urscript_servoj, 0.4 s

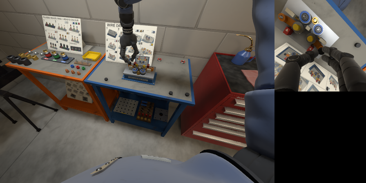R joints 126 13 -125 98 -60 31 64, 774 0 123, 0 0 -100, -32 95 0, 9, tips 0 -17 177, 15 15 178, -15 15 178. Torso joints 605. Base. Camera 133 -9 535, 63 -4 -77, -7 -100 0
servoj([2.1957, 0.2343, -2.1821, 1.7165, -1.0484, 0.5336, 1.1126])
rq_move(240)
set_thumb([0.000, -0.017, 0.177])
set_index([0.015, 0.015, 0.178])
set_middle([-0.015, 0.015, 0.178])
set_torso([0.605])
set_base([0.000, 0.000, 0.0000])

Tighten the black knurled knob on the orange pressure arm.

servoj([2.2633, 0.1846, -2.2927, 1.7265, -0.9108, 0.5825, 0.3424])
rq_move(239)
set_base([0.000, 0.000, 0.0001])
